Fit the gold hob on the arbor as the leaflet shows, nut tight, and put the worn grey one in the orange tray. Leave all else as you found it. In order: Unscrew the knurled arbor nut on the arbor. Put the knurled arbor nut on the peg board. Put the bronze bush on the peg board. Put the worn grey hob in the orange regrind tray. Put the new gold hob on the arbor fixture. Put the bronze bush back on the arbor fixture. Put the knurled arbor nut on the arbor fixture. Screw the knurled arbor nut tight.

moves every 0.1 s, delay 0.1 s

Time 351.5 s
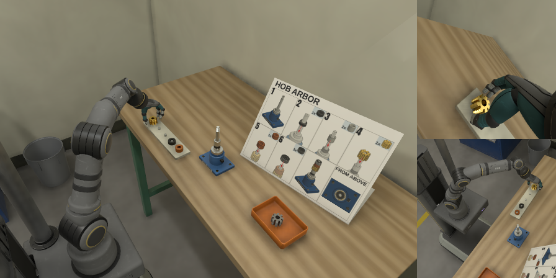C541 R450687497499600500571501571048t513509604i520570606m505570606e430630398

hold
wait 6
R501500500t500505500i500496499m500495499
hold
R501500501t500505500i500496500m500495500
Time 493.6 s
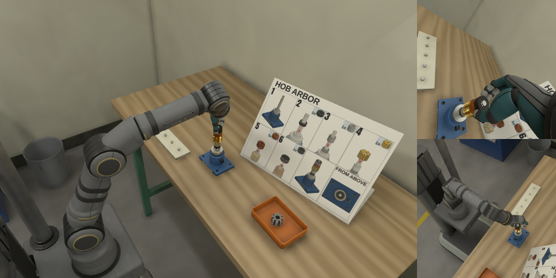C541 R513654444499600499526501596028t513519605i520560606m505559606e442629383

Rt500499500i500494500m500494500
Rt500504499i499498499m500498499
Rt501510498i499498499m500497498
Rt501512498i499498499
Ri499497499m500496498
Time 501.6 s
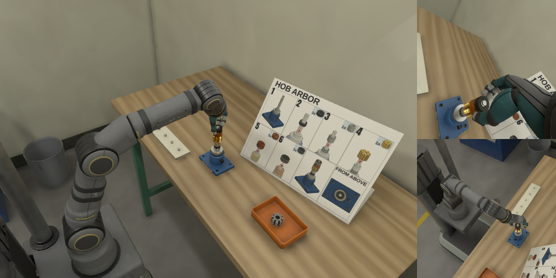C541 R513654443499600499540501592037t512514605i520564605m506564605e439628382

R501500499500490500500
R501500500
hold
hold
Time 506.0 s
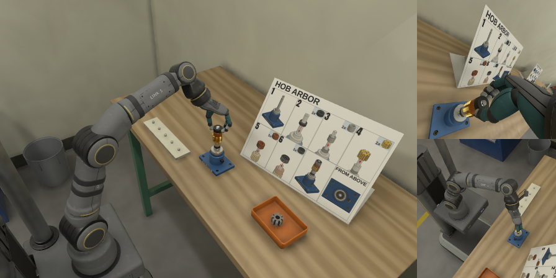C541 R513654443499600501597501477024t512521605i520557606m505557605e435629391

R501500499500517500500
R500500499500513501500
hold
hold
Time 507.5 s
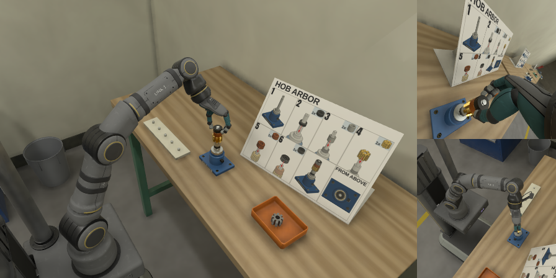C541 R513655443499600501591502458030t512518605i520560606m505561606e438632396

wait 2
Rt501500500
hold
R500500499500499500500
R500500499500496500500
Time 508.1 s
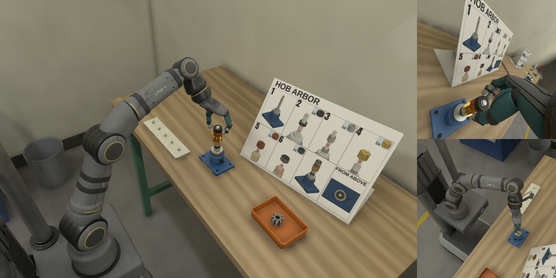C541 R513655443499600501591502458037t513514605i521565606m505565606e438632396

R500500499500491500500
R501499500500486500500
R501499500500482500500
R501499500500479500500
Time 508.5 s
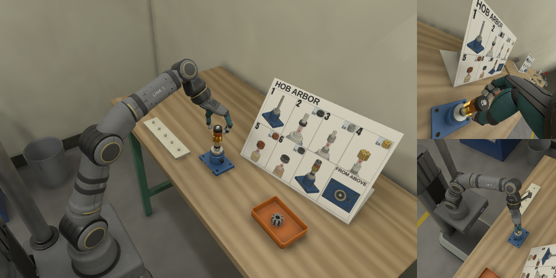C541 R513655443499600501595501468037t513514605i520565606m505565606e437630394

R500500500500477500500
R500500500500476500500
R500500500500476500500
R501499499501476500500
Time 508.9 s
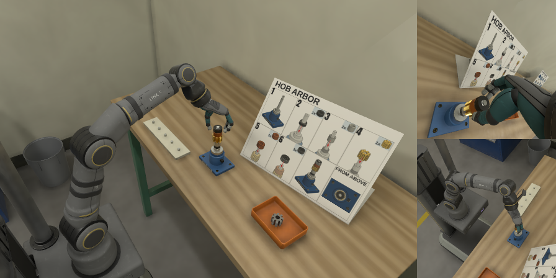C541 R513655443499600500600501494037t513514605i520565606m505565606e434628389

R501499499501476500500
R500499499501476500500
R501500500500476500500
R501500500500476500500
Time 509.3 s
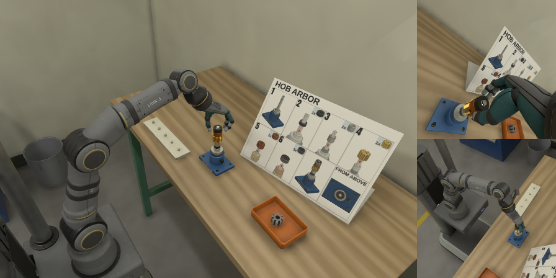C541 R513655443499600501598501522037t513514605i520565606m505565606e431626384

R501501500500476500500
R501500499500476500500
R500500499500476500500
R500500499500476500500
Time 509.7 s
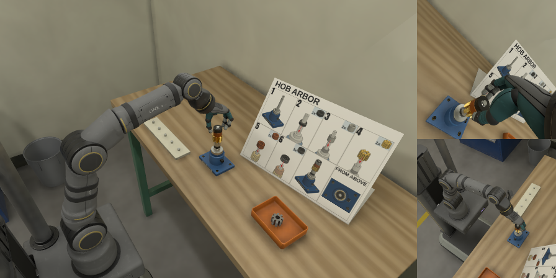C541 R513655443499600500588501548037t513514605i520565606m505565606e431626382

R500500499500476500500
R501500499500476500500
R501500500500476500500
R500500500500476501500
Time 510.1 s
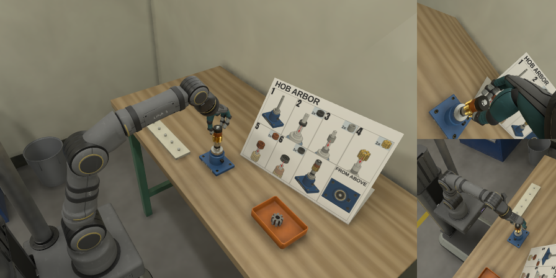C541 R513655443499600499571501571037t513514605i520565606m505565606e432626381

R500500500500476501500
R500500500500476501500
R501500500501477500500
R501500500501479500500
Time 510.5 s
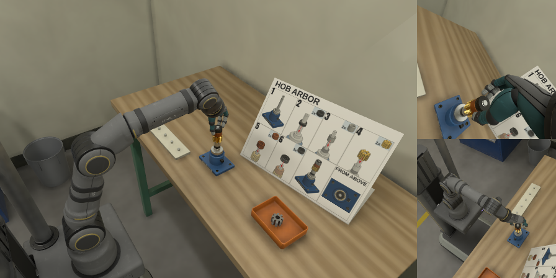C541 R513655443499600499548502588037t513514605i520565606m505565606e436627382

R501500499500482500500
R500500499500485500500
R501500499500490500500
hold
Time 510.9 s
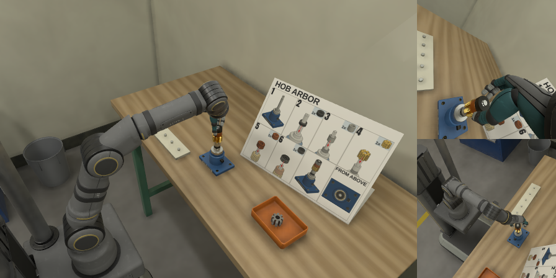C541 R513655443499600499529501596037t513514605i520565606m505565606e441629383

hold
hold
Rt500506500i500494500m500494500
hold
Rt500506500i499494500m500494500
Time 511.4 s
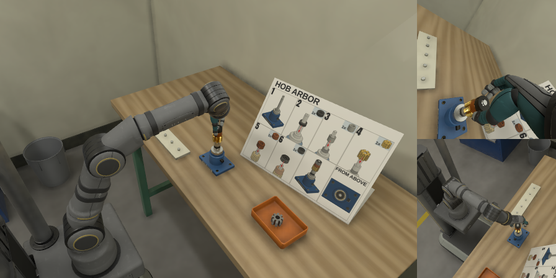C541 R513655443499600499526501597035t513515605i520564606m505563606e442629383

Rt500506500i499493500m500494500
Rt500506500i500493500m500494500
Rt500503499i500498499m500498499
R500500499t500507498i499497499m500497498
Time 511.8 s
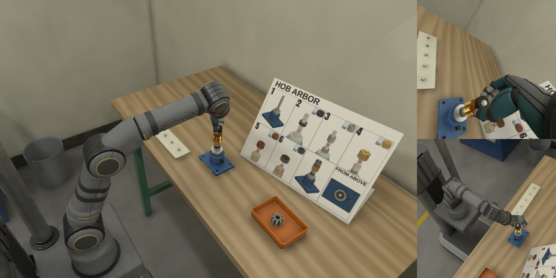C541 R513655443499600499526501596024t513520605i520557606m505557606e442629383

Rt501510497i499496498m500496497
hold
Rt501508498
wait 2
R501499500500503500500
R501499500500507500500
R501499500500512500500
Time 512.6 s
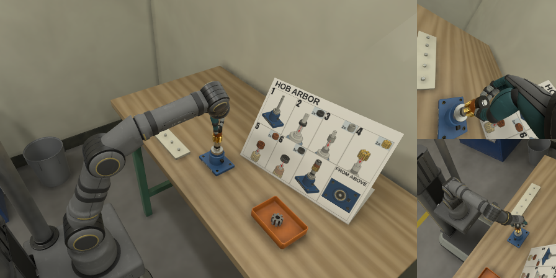C541 R513655443499600499528501596023t513521605i520557605m505558605e442629383

R500499500500516500500
R501499500500519500500
R500499500500522500500
R501499500500523500500
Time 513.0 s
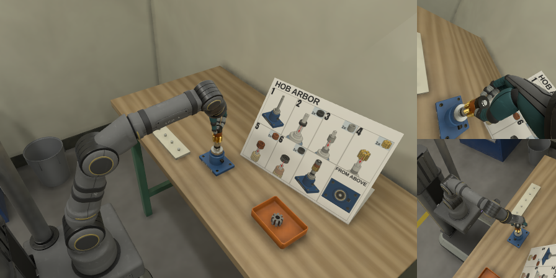C541 R513655443499600499545501589023t513521605i520557605m505558605e438628382

R501499500500524500500
R501499500500524500500
R500500500500524500500
R500499500500524500500
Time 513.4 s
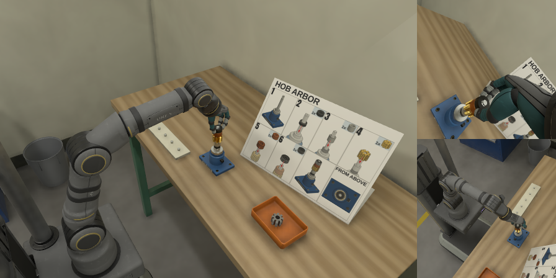C541 R513655443498600499568501573023t513521605i520557605m505557605e434626382

R500499500500524500500
R500499500500524500500
R500500501500524500500
R500500500500524500500
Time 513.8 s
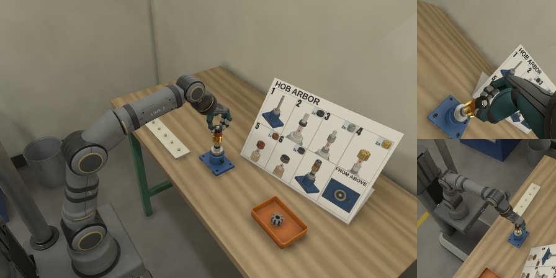C541 R513655443498600500586502552023t512521604i520557605m505558605e431626382

R500500500500524500500
R500500500500524500500
R500499500500524500500t503509498m500496499
R501499499500524500500
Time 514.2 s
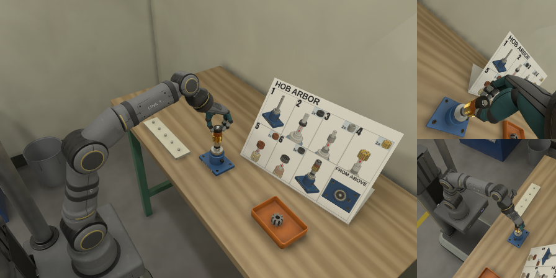C541 R513655443498600501597501526023t512521604i520557605m505558605e431626383

R501499499500524500500
R501499499500524500500
R500499499500524500500
R500499500500524500500
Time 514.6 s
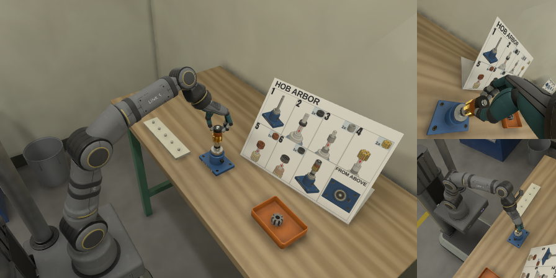C541 R513655443498600501600502498023t513521604i520557605m506558605e432627387

R500499500500524500500
R500499500500523500500
R500499499499521500500
R500499499499517500500
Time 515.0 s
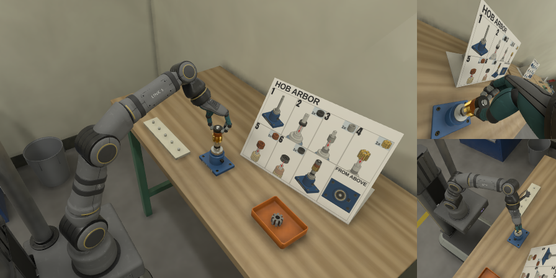C541 R513655443499600502596502471023t513521604i520557605m506558605e435629392

R501499499500512500500
R501499499500507500500
hold
hold
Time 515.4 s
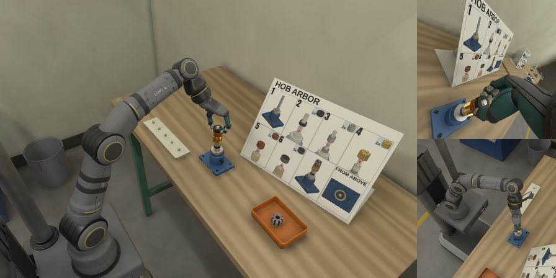C541 R513655443499600501591501458023t514521604i520557605m506558605e438632396

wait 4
R501498498
hold
hold
Rt500507499i499496500m500498500
Rt500502500i500499500m500499500
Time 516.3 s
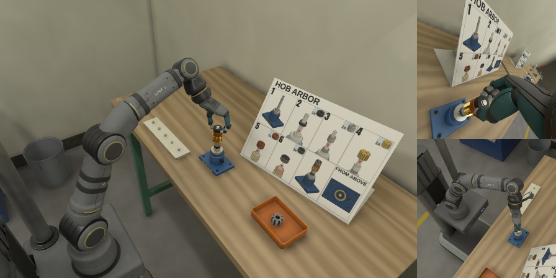C541 R513655443499600501591501458024t514520605i520557606m506557605e438632396

Rt500499500i500501500m500501500
R501499499i500502500m500502500
Rt500499500i500502500m500503500
Rt500498500i500503500m500503500
Rt500495500i500505500m500505500
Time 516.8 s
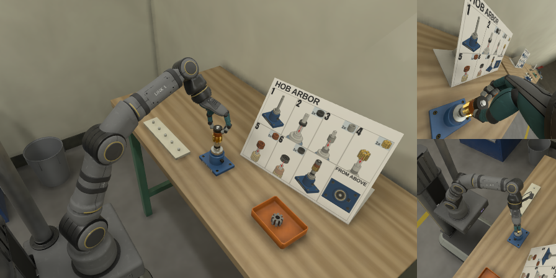C541 R513655443499600501591501458028t514518605i521559606m506560605e438632396

hold
Rt499497500
hold
Rt499500500
R501500500500497500500
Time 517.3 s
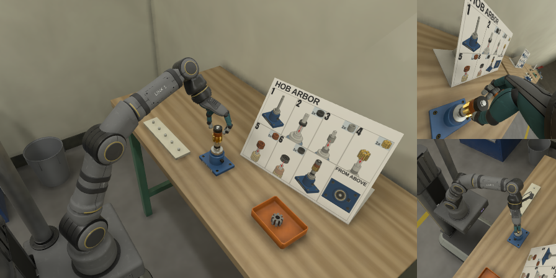C541 R514655443499600501591501458037t513514605i521564606m506564605e438632396

R501500500500494500500
R501499500500488500500
R501499500500484500500
R500499500500480500500
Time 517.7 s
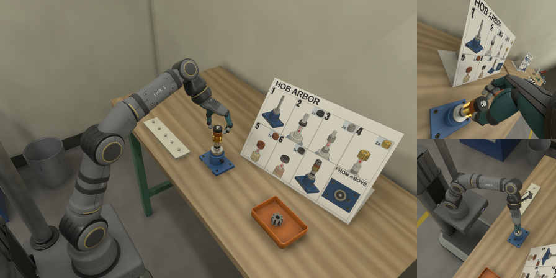C541 R514655443499600501594501466037t513514605i521564606m506564605e437631395

R500500500500478500500
R500500500501477500500
R500500500501476500500
R501500499501476500500
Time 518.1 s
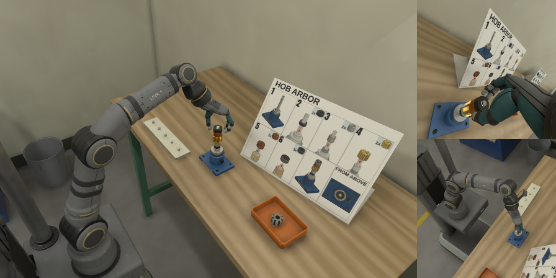C541 R514655443499600501600501490037t513514605i521564606m506564605e434628390

R501499499500476500500
R501499499500476500500
R501499500500476500500
R500500500500476500500
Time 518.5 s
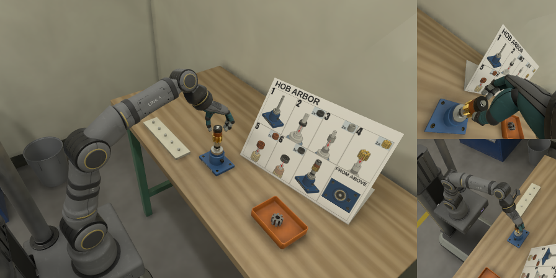C541 R514655443499600500598501519037t513514605i520564606m506564605e432626385

R501499499500476500500
R500499499500476500500
R501499499500476500500
R501499499501476500500
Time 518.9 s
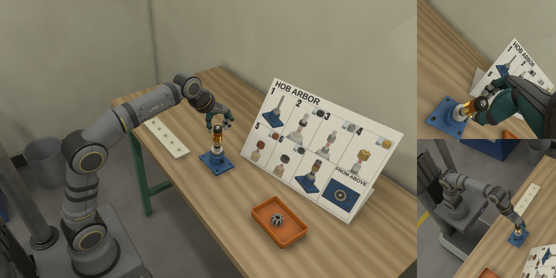C541 R514654443499600500589501545037t513514605i520564606m506564605e431626382

R501500499500476500500
R500500500500476500500
R500500500500476500500
R500500500500476501500
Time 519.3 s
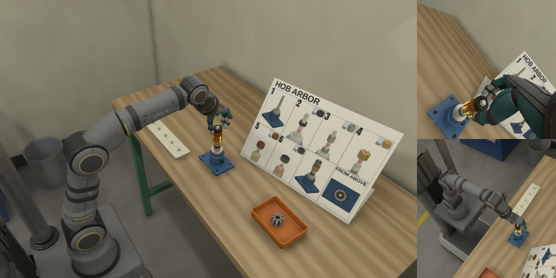C541 R514654443499600499573501568037t513514605i520564606m506564605e432626381

R501500499500476501500
R501500499500476501500
R501501499500477500500
R501500500501478500500
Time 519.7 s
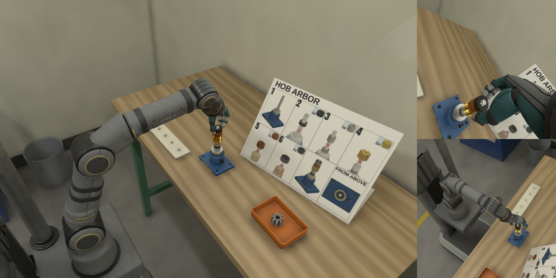C541 R513654443499600499551502586037t513514605i520564606m506564605e436627382

R500500501501480500500
R500500501500483500500
R500501500500487500500
hold
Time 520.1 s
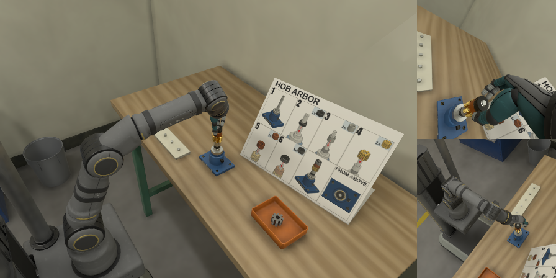C541 R513654443499600499530501595037t513514605i520564606m506564605e441629383

hold
hold
Rt500504500i499496500m500497500
Rt500506500i499494500m500495500
Rt500506500i500494500m500495500
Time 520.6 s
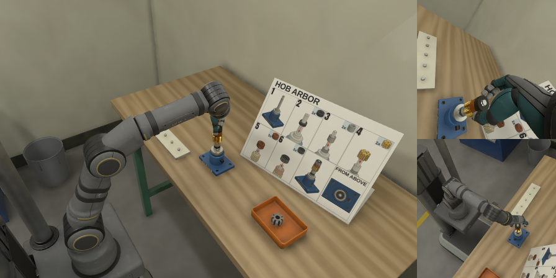C541 R513655443499600499526501597034t513516605i520562606m506563605e442629383

Rt500506500i500494500m500495500
Rt500506500i500494500m500495500
Rt500501500i500499500m500495500
Rt500506498i499496499m500498499
Rt501512497i499493498m500496498
Rt501515496i499492498m499495498
Rm499494498
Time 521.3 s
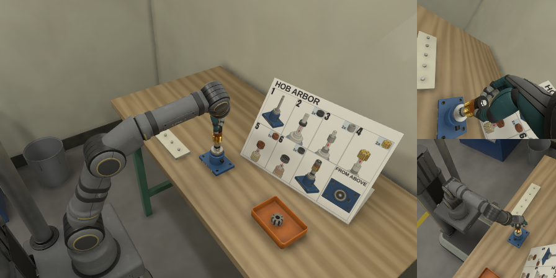C541 R513655443499600499526501596023t513521605i520557606m506558605e442629383

R501499500t501515496i499491498m500493498
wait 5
R500500500
hold
hold
hold
R500500500500502500500
R500499500500505500500
R500499500500509500500
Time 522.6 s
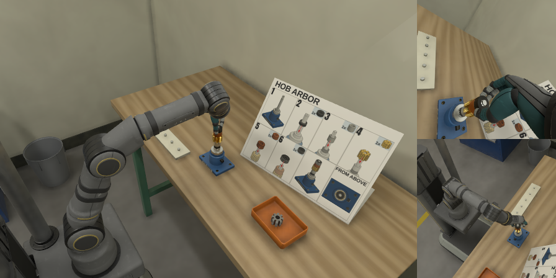C541 R513655443499600499527501596023t513521605i520556606m506557605e442629383

R500499500500513500500
R500499500500516500500
R500499500500518500500t502513497i499493498m499495498
R500499500500519500500t503512497
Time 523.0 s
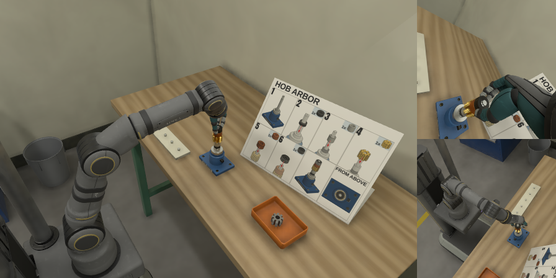C541 R513655443499600499542501591023t511521605i521556606m506557605e439628382

R501499500500519500500
R501499500500519500500
R500499500500519500500
R500499500500519500500
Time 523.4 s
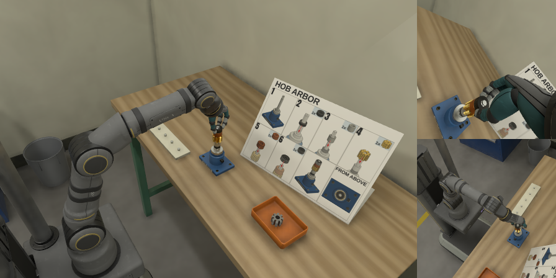C541 R513655443499600500561501580023t512521605i521556606m505557605e435627382

R501499500500519500500
R501499500500519500500t503513497i498493498
R501499500500520500500
R501499500500520500500
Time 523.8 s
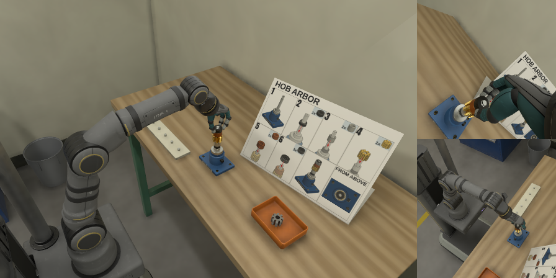C541 R513655443498600500577501564023t512521605i521556606m505557605e432626381

R501499500500520500500
R501499499500519500500t503514497
R501499499500519500500t503515496
R501499500500519500500t504517495i499491497m500494498
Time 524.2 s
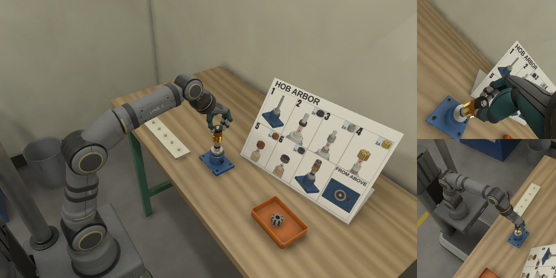C541 R514655443498600500589501545023t512521605i520556606m505557605e431626382

R501499500500519500500
R501499500500519500500t503516496
R501499500500520500500
R501499500500520500500
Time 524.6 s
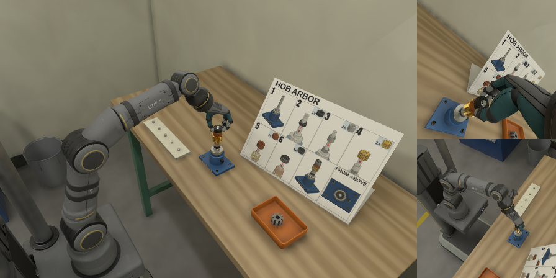C541 R514655443498600501597501524022t513521605i521555605m505556605e431626384

R501499500500520500500t503517495
R500499500500519500500
R500499499499519500500
R501499499499519500500
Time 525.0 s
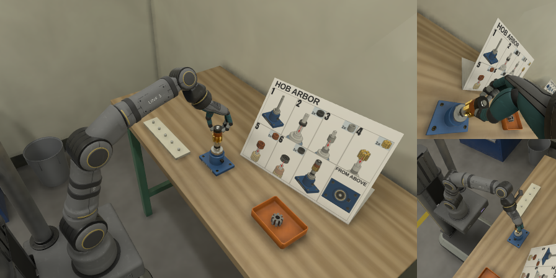C541 R514655443499600501600501501022t512521605i521555605m505556605e432627386

R501499499500519500500
R501499500500519500500
R501499500500519500500
R501499500500518500500
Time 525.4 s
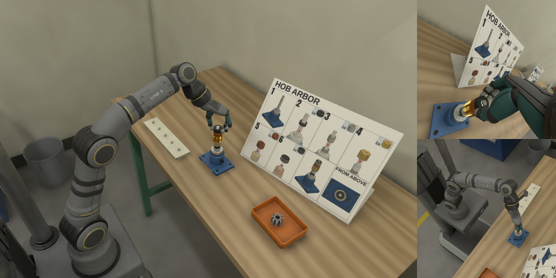C541 R513655443499600501598501479022t513521605i521556605m505556605e435629390

R501499499500516500500
R501499499500513500500
R500499500500510500500
R500499500500506500500
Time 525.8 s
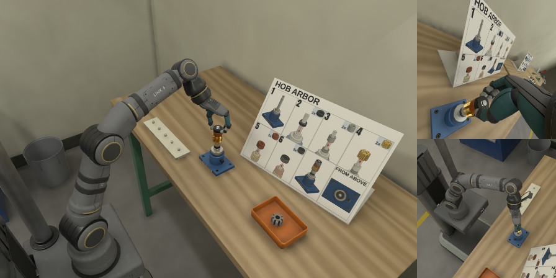C541 R513655443499600501592501462022t512521605i521555605m505556605e437631395

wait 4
Rt502509498i499495499m500497499
Rt500499500i500499500m500499500
Ri500501500m500501500
Rt500498500i500502500m500502500
Rt500498500i500502500m500502500
Rt500498500i500503500m500503500
